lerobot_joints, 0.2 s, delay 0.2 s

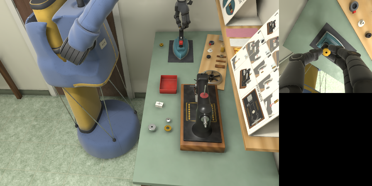R joints 143 -14 -124 99 -33 43 -101, 593 298 936, 0 0 -100, 65 -76 1, 15, tips 0 -19 175, 15 17 177, -15 19 178. Torso joints 480. Base. Camera 701 -1211 1801, -21 68 -70, 97 21 -9
{"j1.pos": 143.3, "j2.pos": -13.8, "j3.pos": -123.9, "j4.pos": 99.2, "j5.pos": -33.1, "j6.pos": 43.3, "j7.pos": -101.0, "grip.pos": 10, "thumb_x.pos": 0.0, "thumb_y.pos": -19.4, "thumb_z.pos": 175.5, "index_x.pos": 15.2, "index_y.pos": 17.0, "index_z.pos": 176.9, "middle_x.pos": -15.2, "middle_y.pos": 18.9, "middle_z.pos": 177.6, "t1.pos": 479.9, "forward.pos": 0.0, "left.pos": 0.0, "turn_left.pos": 0.0}

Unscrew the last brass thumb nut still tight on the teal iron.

{"j1.pos": 143.2, "j2.pos": -13.5, "j3.pos": -124.0, "j4.pos": 99.5, "j5.pos": -32.8, "j6.pos": 43.4, "j7.pos": -140.7, "grip.pos": 0, "thumb_x.pos": 0.0, "thumb_y.pos": -6.4, "thumb_z.pos": 170.6, "index_x.pos": 15.2, "index_y.pos": 10.1, "index_z.pos": 174.9, "middle_x.pos": -15.2, "middle_y.pos": 6.0, "middle_z.pos": 172.7, "t1.pos": 480.6, "forward.pos": 0.0, "left.pos": 0.1, "turn_left.pos": 0.0}
